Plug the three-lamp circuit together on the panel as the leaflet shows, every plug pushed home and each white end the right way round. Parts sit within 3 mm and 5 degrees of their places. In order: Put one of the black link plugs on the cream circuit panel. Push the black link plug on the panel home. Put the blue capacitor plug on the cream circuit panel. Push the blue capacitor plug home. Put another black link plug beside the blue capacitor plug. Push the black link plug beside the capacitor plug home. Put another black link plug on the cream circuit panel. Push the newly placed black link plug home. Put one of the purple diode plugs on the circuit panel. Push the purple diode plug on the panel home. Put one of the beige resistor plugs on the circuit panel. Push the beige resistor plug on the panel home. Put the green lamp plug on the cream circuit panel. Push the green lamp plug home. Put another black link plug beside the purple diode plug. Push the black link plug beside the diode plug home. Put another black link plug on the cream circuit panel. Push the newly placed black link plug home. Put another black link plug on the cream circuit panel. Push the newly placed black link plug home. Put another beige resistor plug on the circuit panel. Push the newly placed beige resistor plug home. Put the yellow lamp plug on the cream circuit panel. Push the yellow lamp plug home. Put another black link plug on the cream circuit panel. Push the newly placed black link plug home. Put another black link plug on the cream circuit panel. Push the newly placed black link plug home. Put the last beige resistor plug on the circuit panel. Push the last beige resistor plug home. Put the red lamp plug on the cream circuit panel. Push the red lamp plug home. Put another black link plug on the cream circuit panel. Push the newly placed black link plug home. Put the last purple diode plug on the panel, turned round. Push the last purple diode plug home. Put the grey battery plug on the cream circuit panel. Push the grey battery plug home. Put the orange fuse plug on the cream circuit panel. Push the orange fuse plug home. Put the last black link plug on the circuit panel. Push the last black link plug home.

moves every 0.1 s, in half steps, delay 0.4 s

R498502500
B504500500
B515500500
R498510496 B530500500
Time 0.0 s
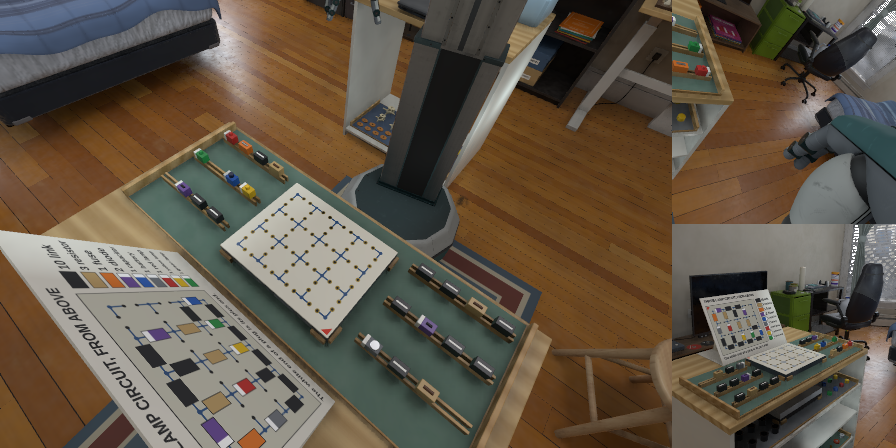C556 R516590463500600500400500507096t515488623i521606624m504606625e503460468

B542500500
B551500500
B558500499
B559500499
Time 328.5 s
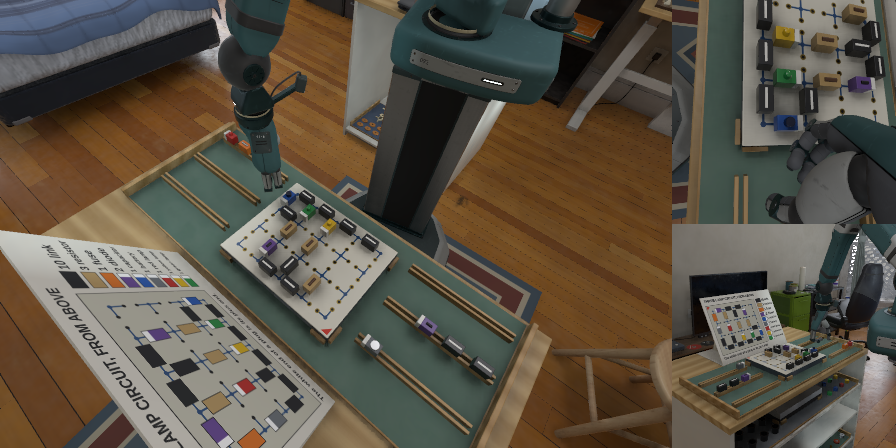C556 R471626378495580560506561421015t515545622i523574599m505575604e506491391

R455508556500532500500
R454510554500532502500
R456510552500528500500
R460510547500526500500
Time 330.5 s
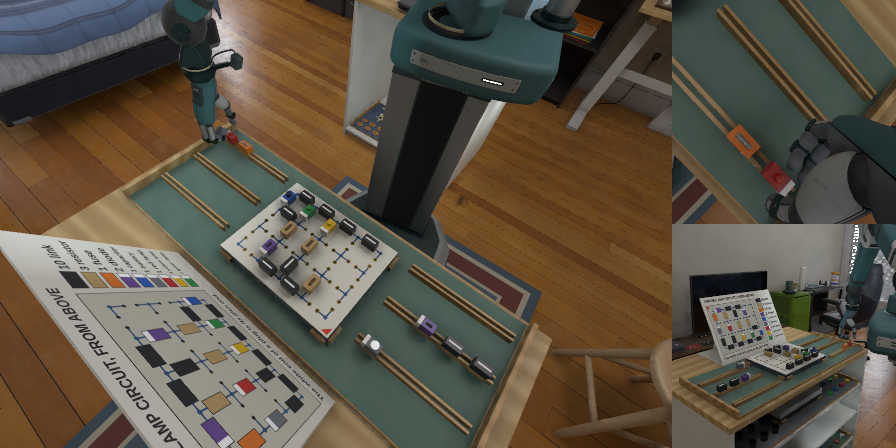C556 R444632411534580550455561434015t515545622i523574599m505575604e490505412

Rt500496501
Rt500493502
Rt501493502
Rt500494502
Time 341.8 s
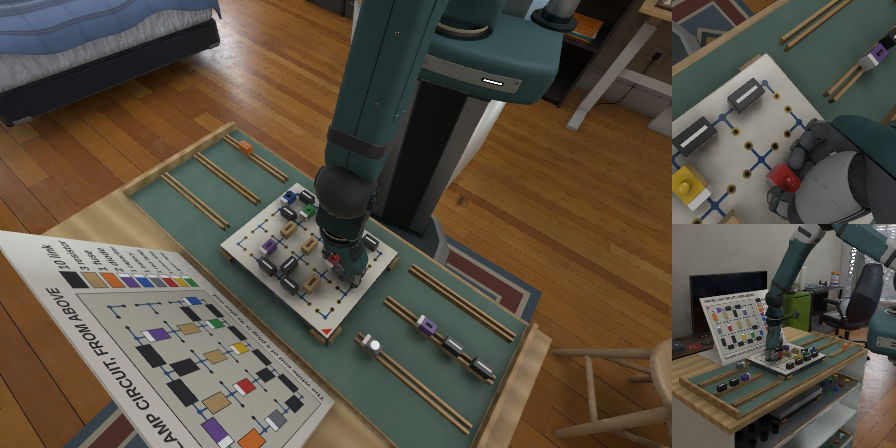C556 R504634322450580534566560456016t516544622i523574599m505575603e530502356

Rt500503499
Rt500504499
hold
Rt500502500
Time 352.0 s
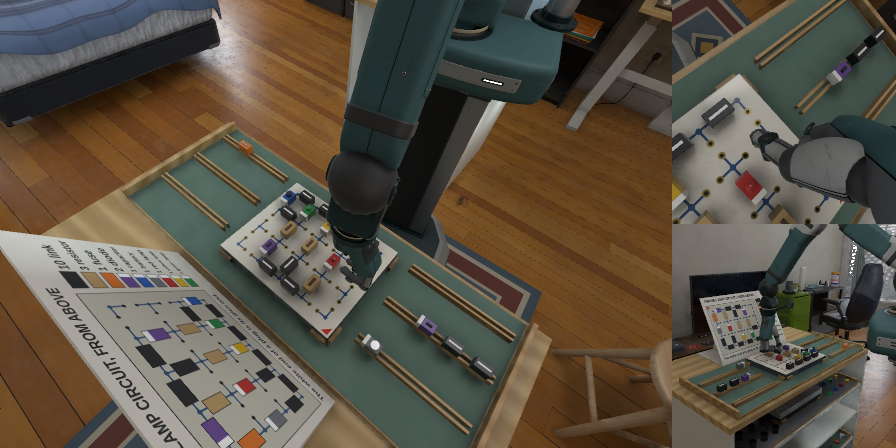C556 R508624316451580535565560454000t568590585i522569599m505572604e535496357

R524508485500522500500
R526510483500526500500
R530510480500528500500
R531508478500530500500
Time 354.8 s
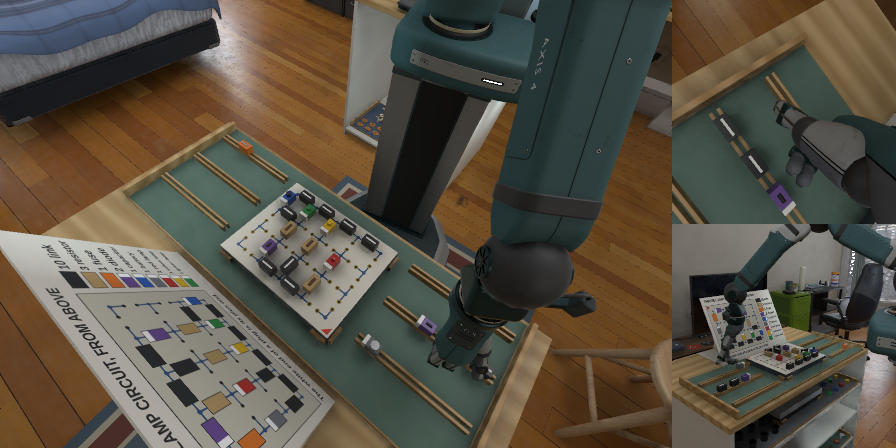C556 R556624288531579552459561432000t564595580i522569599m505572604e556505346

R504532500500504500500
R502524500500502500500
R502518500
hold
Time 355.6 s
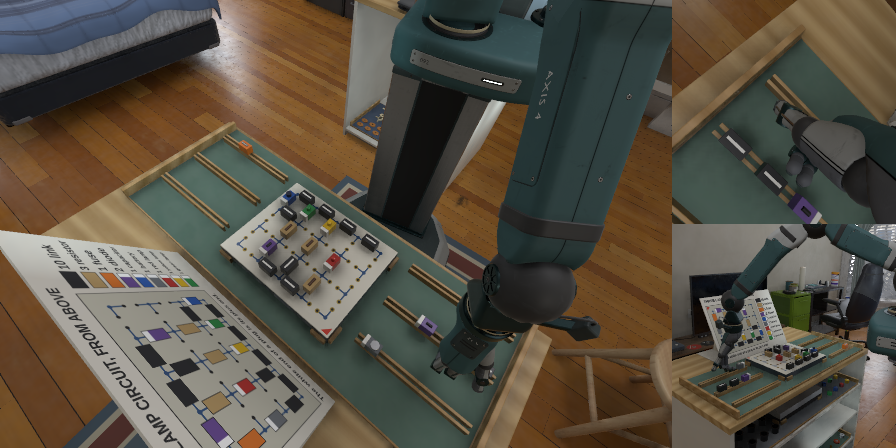C556 R560630286537580548451560437000t564595580i522569599m505572604e557509344

Rt510487505
Rt524472506
Rt524472505
Rt520470503
Rt513473502
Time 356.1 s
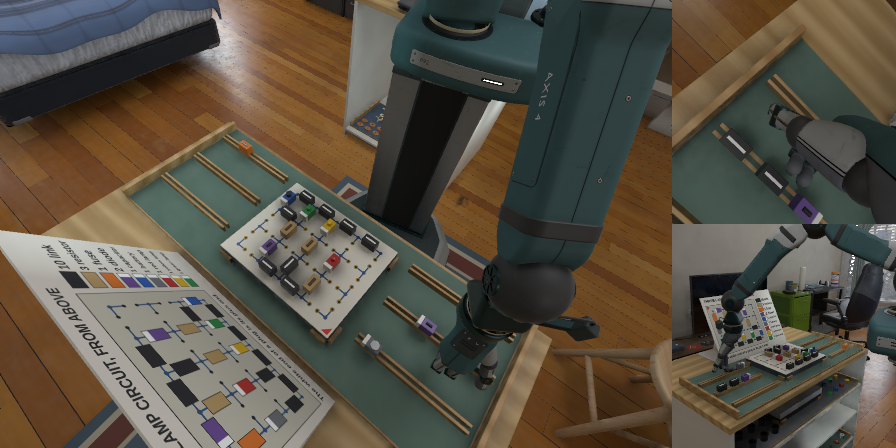C556 R560630286537580548451560437000t568588584i522569599m505572604e557509344

Rt510473501
Rt506473501
Rt500475505
Rt498475503
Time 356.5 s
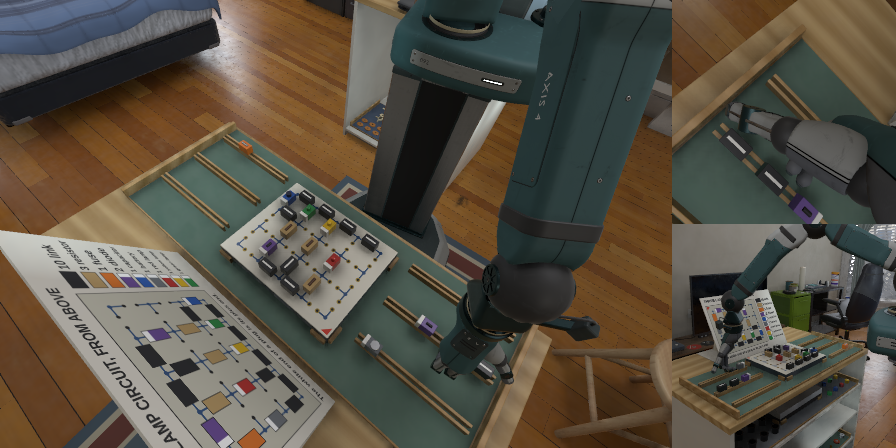C556 R560630286537580548451560437003t595553590i522569599m505572604e557509344

Rt497475502
Rt501482497
Rt494482502
Rt491485505
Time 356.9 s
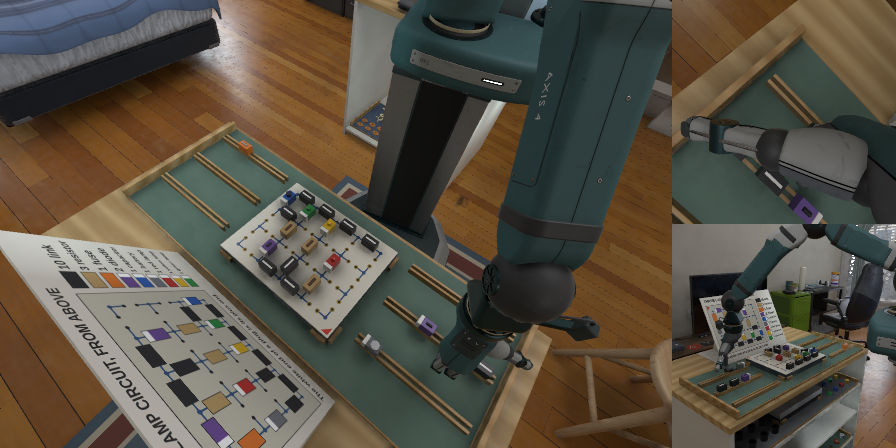C556 R560630286537580548451560437039t598517594i522569599m505572604e557509344

Rt490489506
Rt491494506
Rt487495509
Rt484496510
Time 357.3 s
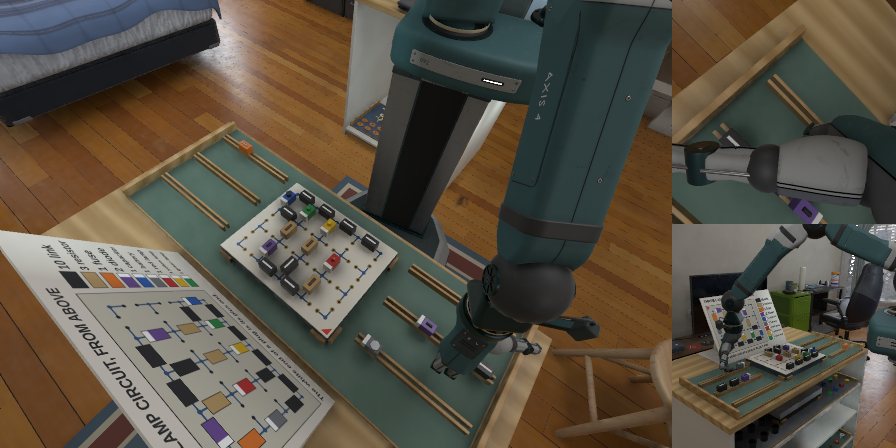C556 R560630286537580548451560437060t591495597i522569599m505572604e557509344

Rt484497510
Rt484498508
Rt482498508
Rt482498507
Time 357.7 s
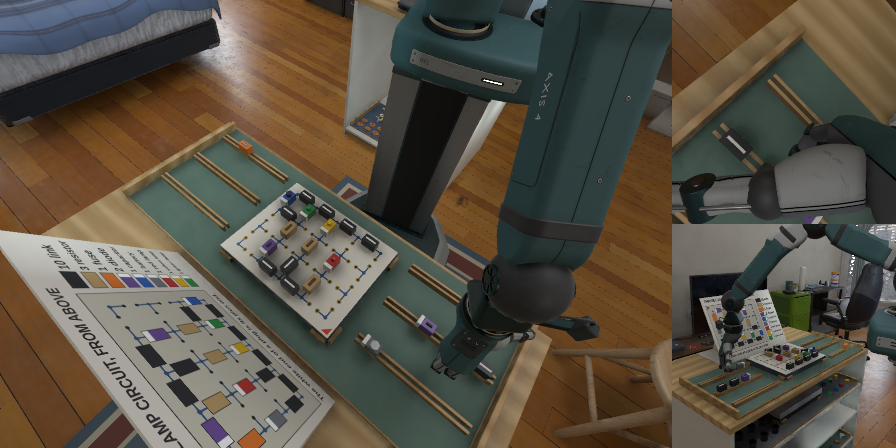C556 R560630286537580548451560437066t578489606i522569599m505572604e557509344

Rt480499506
Rt483499504
Rt498504502
Rt486516504
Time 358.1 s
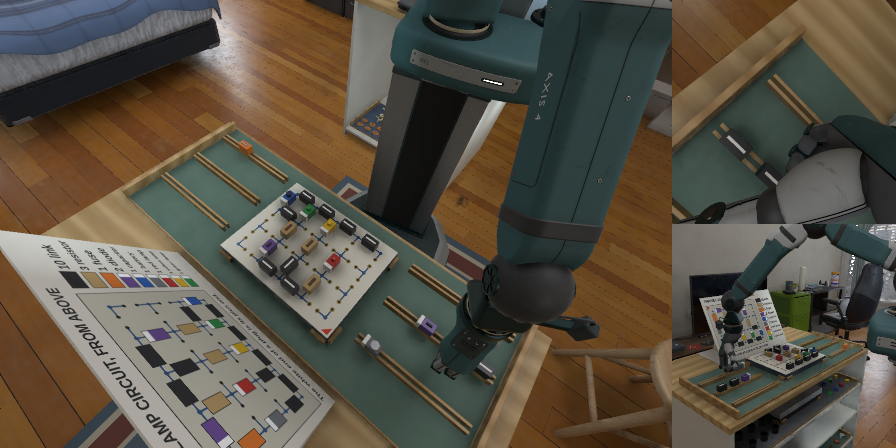C556 R560630286537580548451560437069t556487617i522569599m505572604e557509344

Rt486527506
Rt487533505
Rt488530501
Rt488527498
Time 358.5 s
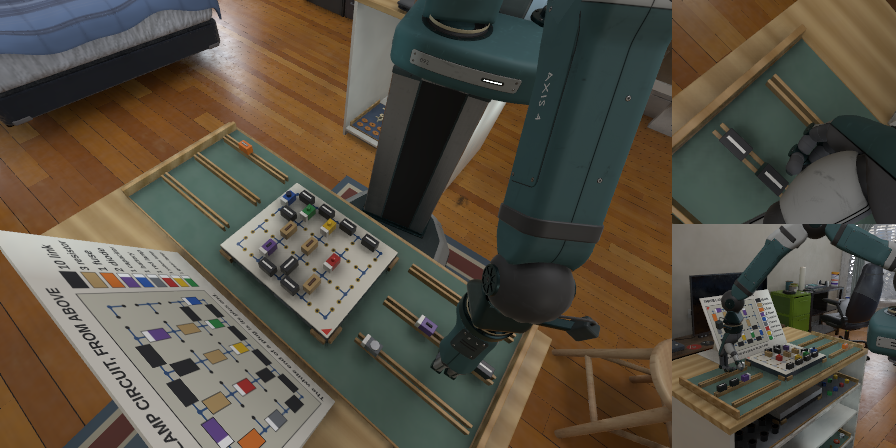C556 R560630286537580548451560437064t542491622i522569599m505572604e557509344

Rt488517497
Rt493509498
hold
hold
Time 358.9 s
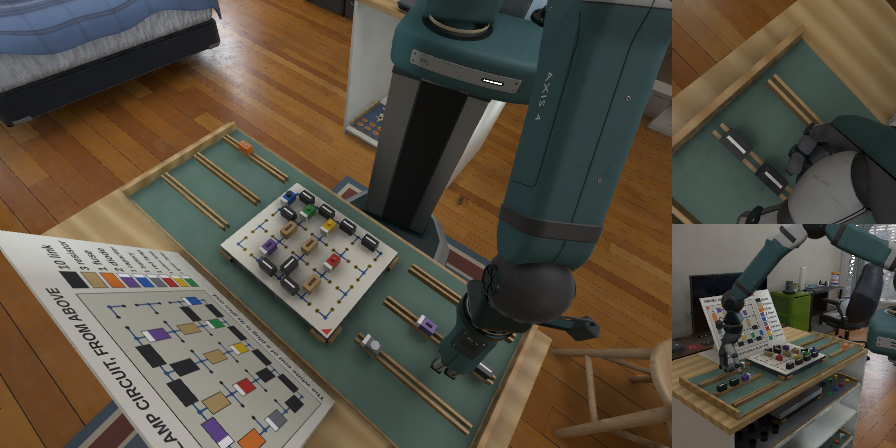C556 R560630286537580548451560437023t520532626i522569599m505572604e557509344

Rt500502500
R500510500t500501500
R500516500
R500522500
R500526500
R500528502
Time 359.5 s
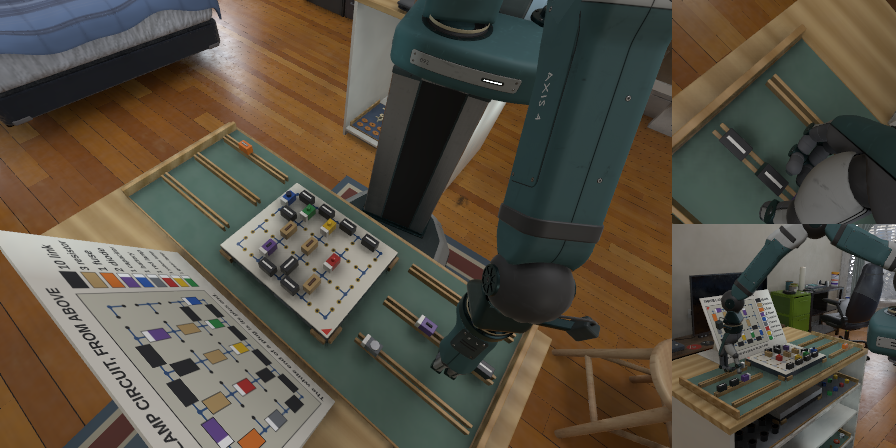C556 R560630286537580548451560437017t515538624i522569599m505572604e557509344

R500532502
R498534500
R500534498
R500528500
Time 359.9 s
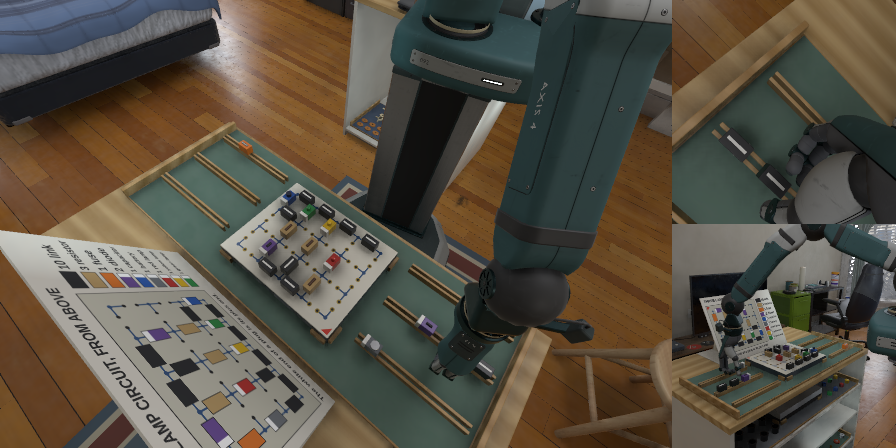C556 R560633286537580548451560437017t515538624i522569599m505572604e557512342

R500520500
R500516502
hold
R502510504
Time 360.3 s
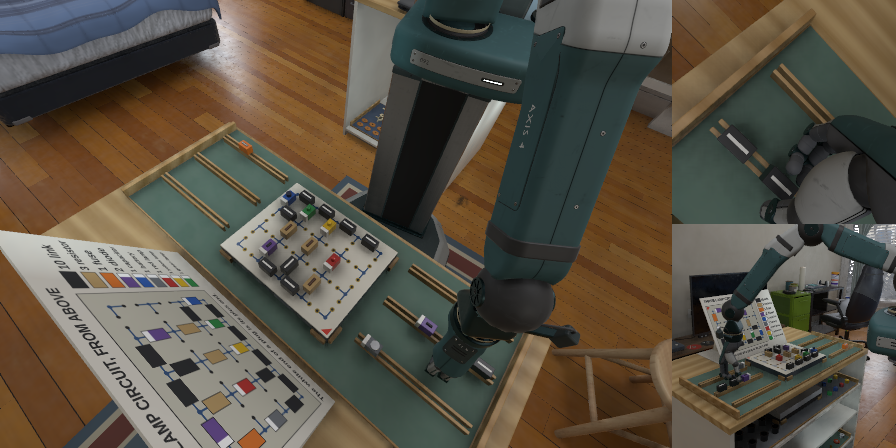C556 R560639285537580548451560437017t515538624i522569599m505572604e557515341

hold
hold
hold
Rt502510496
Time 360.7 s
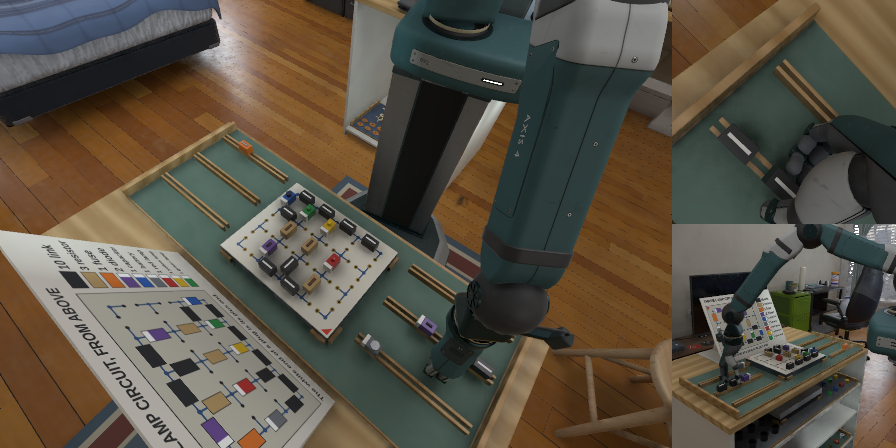C556 R560640286537580548451560437017t515538624i522569599m505572604e557516340

hold
Rt502510496
Rt501510496
Rt501510496
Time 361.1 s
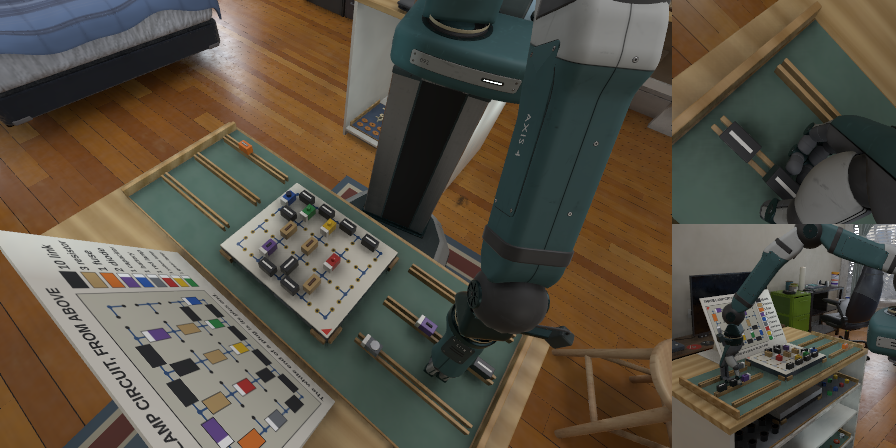C556 R561640286537580548451560437017t516539624i522569599m505572604e557516340

Rm500499500
hold
hold
hold
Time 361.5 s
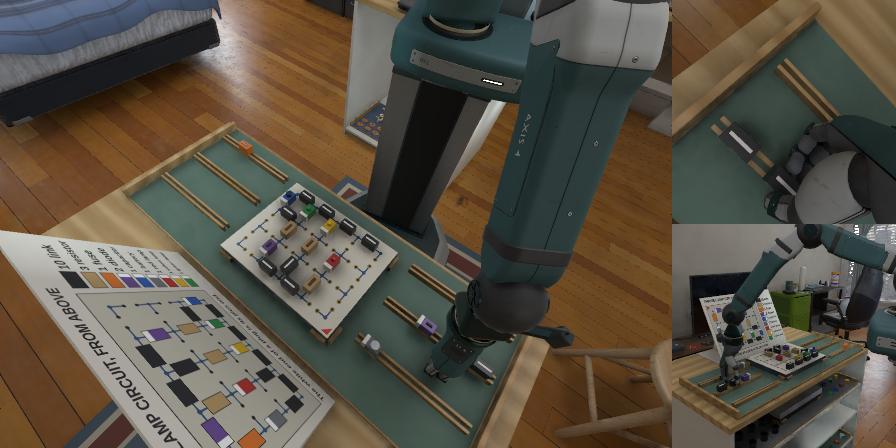C556 R561640286537580548451560437010t517546622i522570599m505573605e557516340

hold
R502508500
R502506500
R500502500
R500496500
R500492500
R500488500
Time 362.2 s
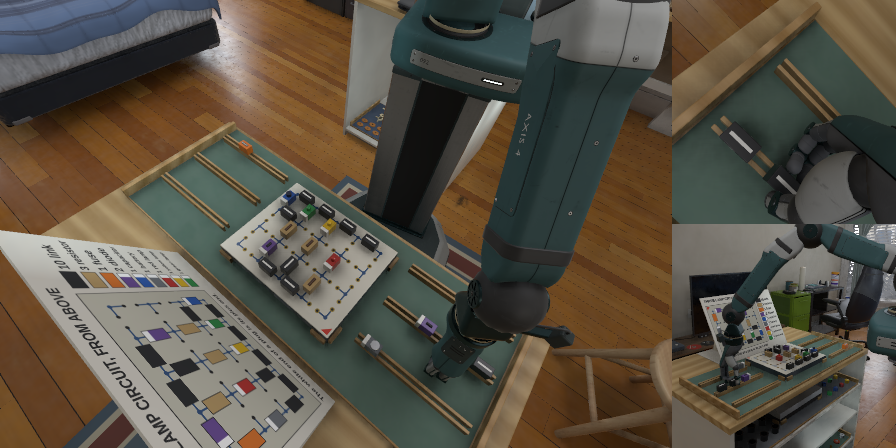C556 R561640286537580548451560437010t517546621i522570599m505573605e557516341

R498484500
R498480502500498500500
R498478502
R496476502500496500500
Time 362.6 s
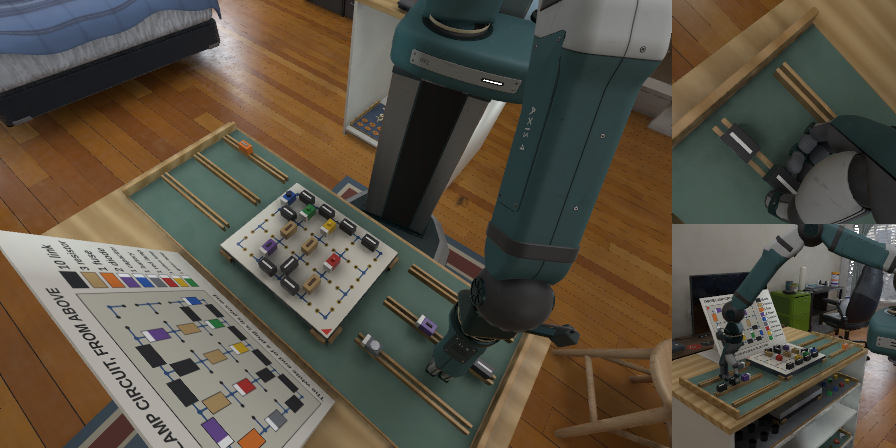C556 R561637286537580548451560437010t517547621i522570599m505573605e557513341

R495478505502494500500
R491482507502492500500
R487486512500488500500
R482488514500484500500
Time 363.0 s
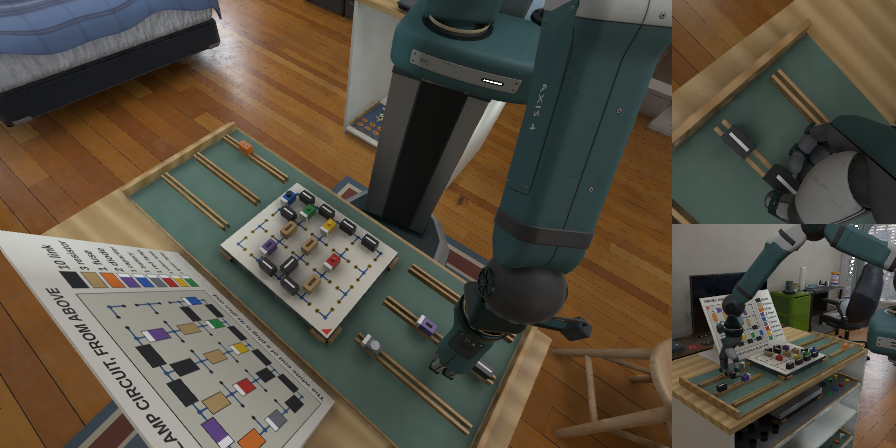C556 R560630286536580548453560436010t517547621i522570599m505573605e557509344

R478494519500480500500
R477498523500476500500
R475502527500474500500
R473504530500472500500
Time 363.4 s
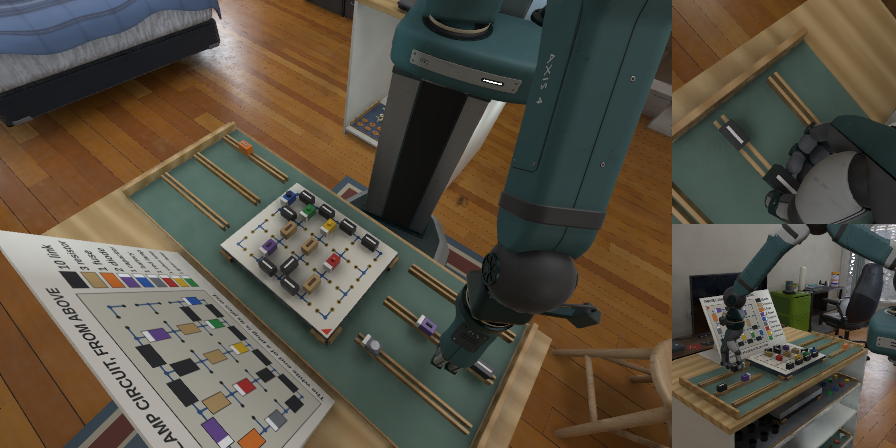C556 R557625289531580552458560432010t517547621i522570599m505573605e556504346

R471506530502470500500
R468508532502468500500
R466508533500466500500
R466508534500466500500
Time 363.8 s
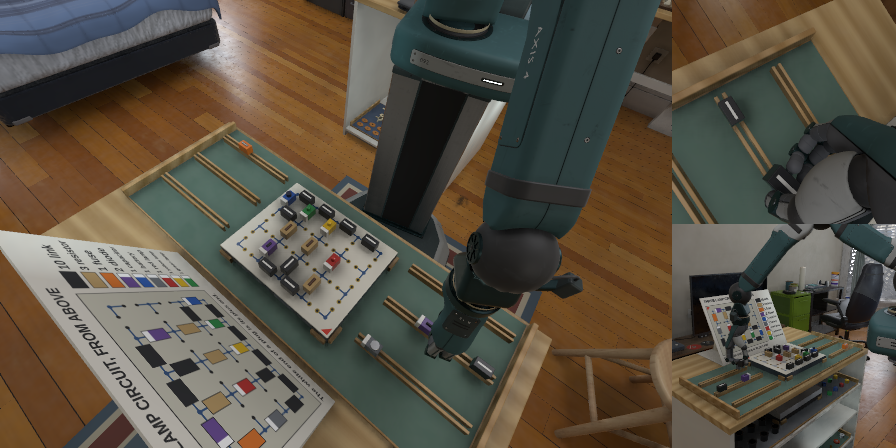C556 R552624294522580556470560426010t517547621i522570599m505573605e554501349

R468508532500468500500
R468508532500468500500
R468508534500468500500
R468508534500466500500
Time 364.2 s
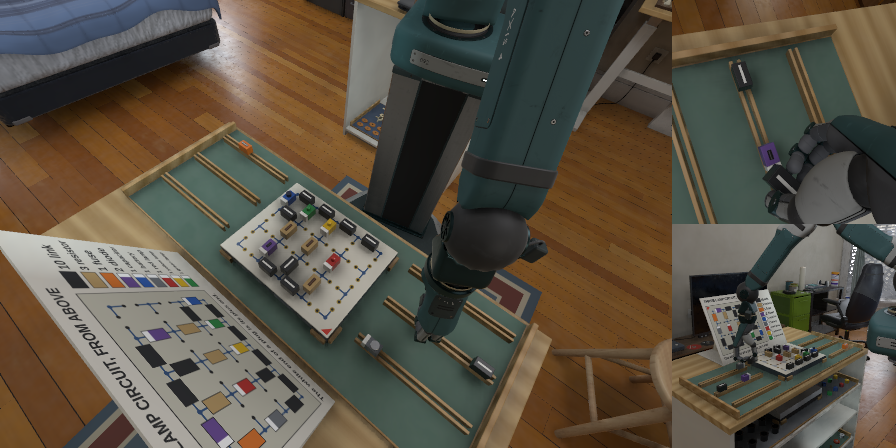C556 R544624301507580560490560421010t517547621i522570599m505573605e550498351

R468508534502466500500
R470508532502468500500
R470508532500468500500
R468508536500468500500
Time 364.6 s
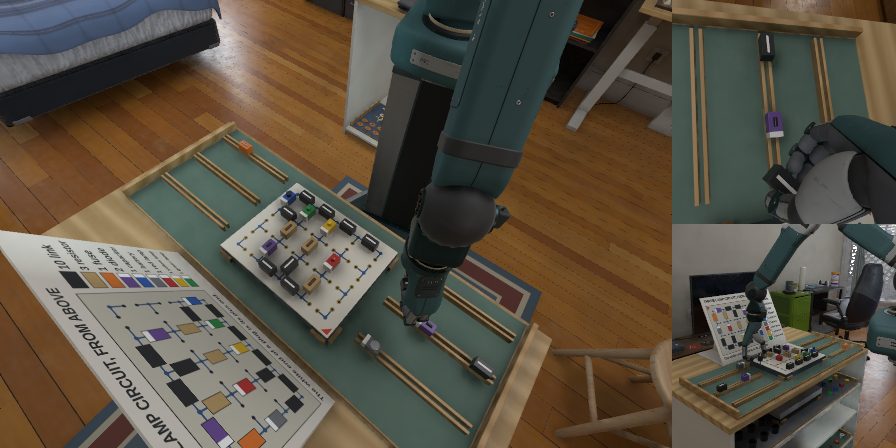C556 R536624310490580559513560421010t517547621i522570599m505573605e547496354

R468506536500466500500
R468506536500466500500
R468508536502468500500
R470508534502470500500
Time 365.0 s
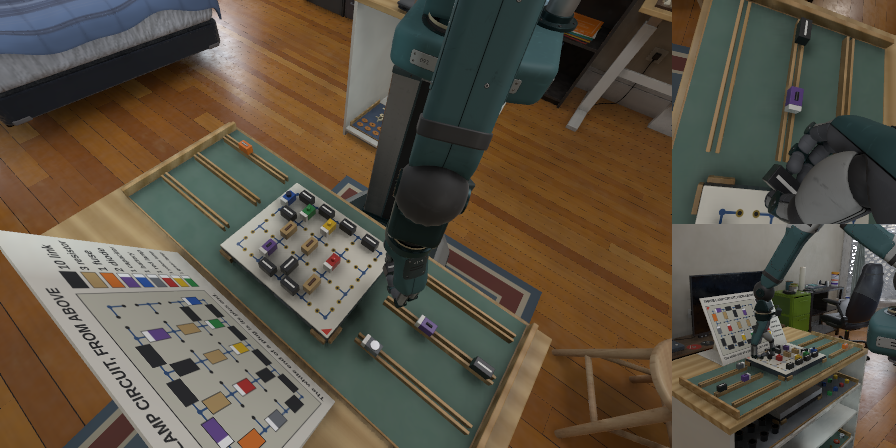C556 R528624317476580555532560427010t517547621i522570599m505573605e544493356

R472506532500472500500
R473506528500474500500
R477508525500478500500
R482510520500482500500
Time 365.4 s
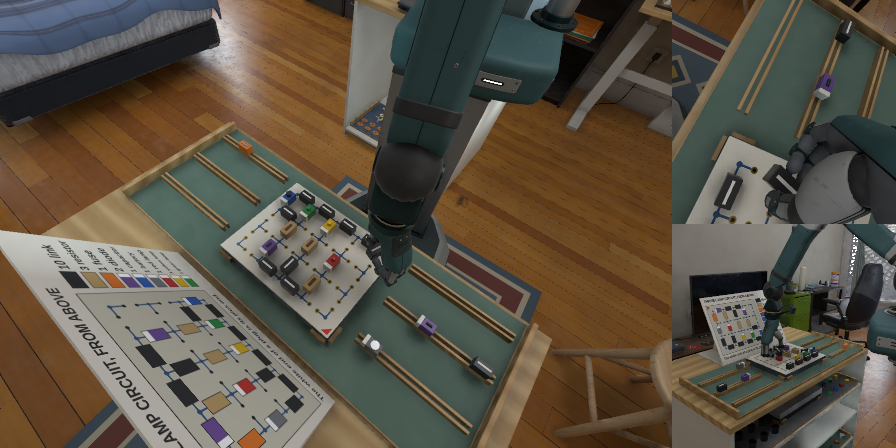C556 R521624324464580549547561436010t517547621i522570599m505573605e540491360

R486510516500484500500
R487510512500488500500
R491514509500492500500
R495524507500494500500
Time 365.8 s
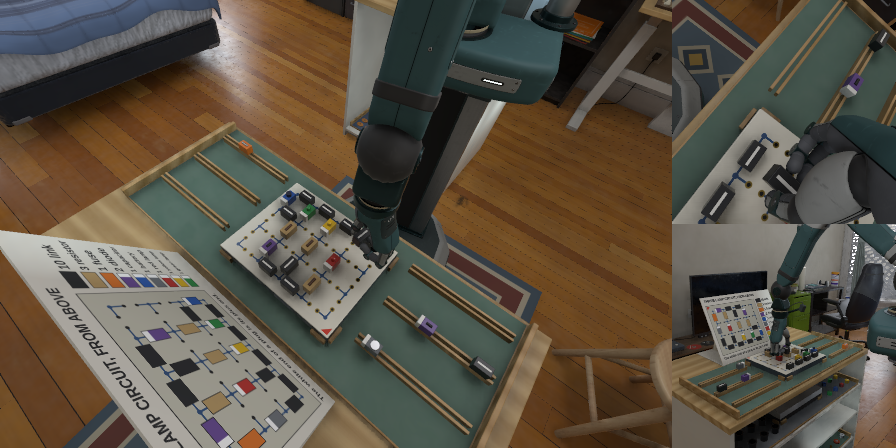C556 R516624330456580541558560446010t517547621i522570599m505573605e538489362

R497530504
R498532502500498500500
R498534500
R498532498
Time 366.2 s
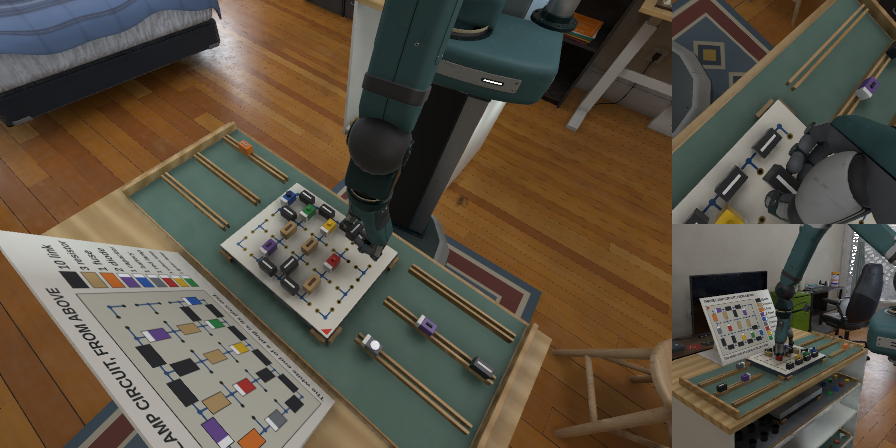C556 R513625332452580537563560451010t517547621i522570599m505573605e536490362

R500526500
R500518500
R500514502
hold
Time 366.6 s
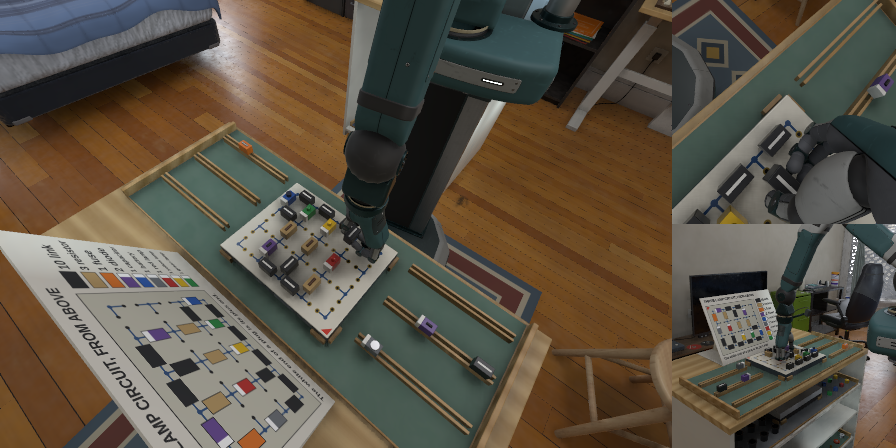C556 R513630333452580537563560452010t517547621i522570599m505573605e534494360

hold
hold
R500508500
R500510498
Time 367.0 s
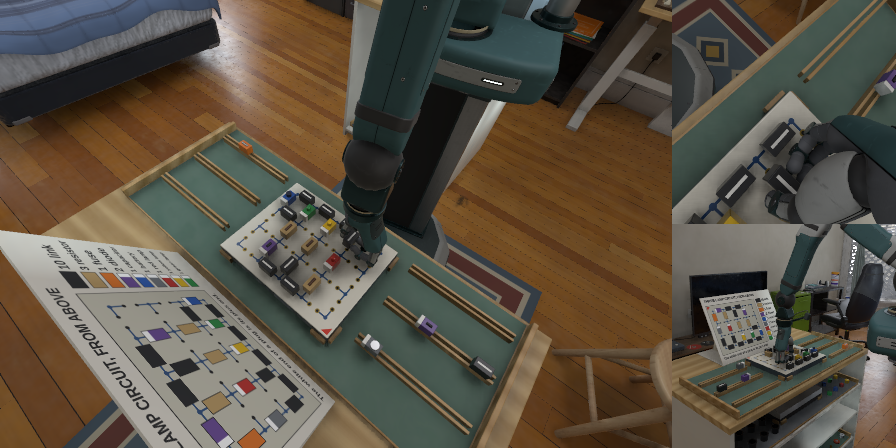C556 R513633333452580536563560452010t517547621i522570599m505573605e534495359

R502510498500502500500
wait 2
R500508500
R500510498
R500512498
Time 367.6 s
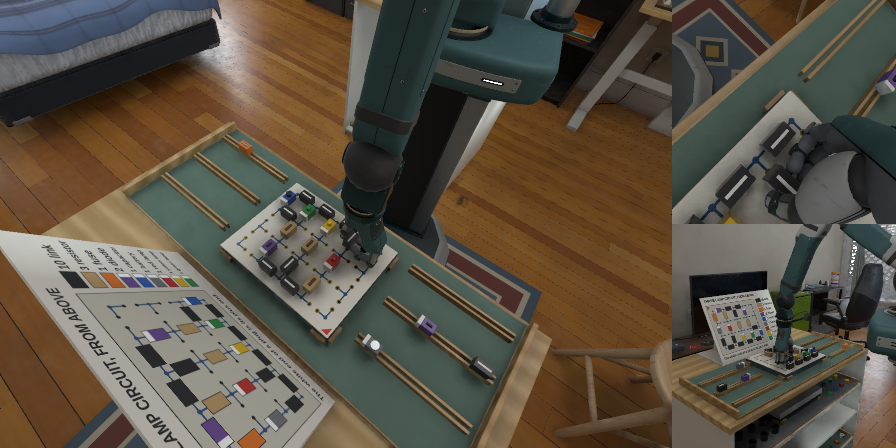C556 R513633332452580537563560451010t517547621i522570599m505573605e534495359

R500512500
R500512502
R500512502
hold
R500510500
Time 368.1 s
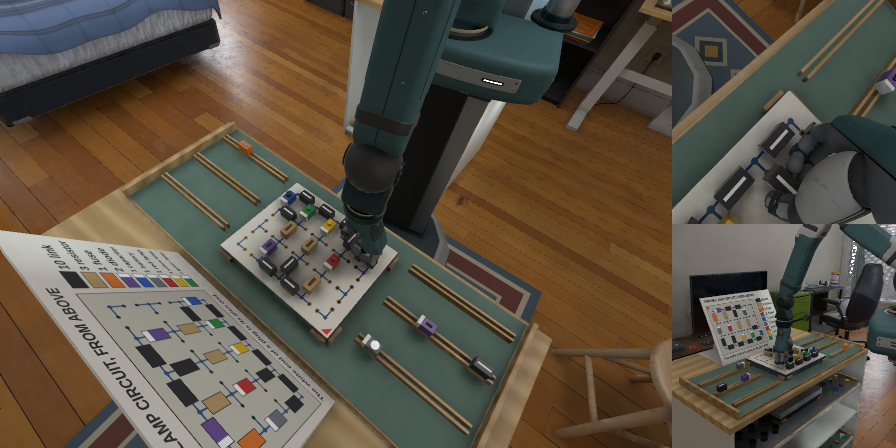C556 R513634332452580537563560451010t517547621i522570599m505573605e534496358

R500510500
R500510500
hold
hold
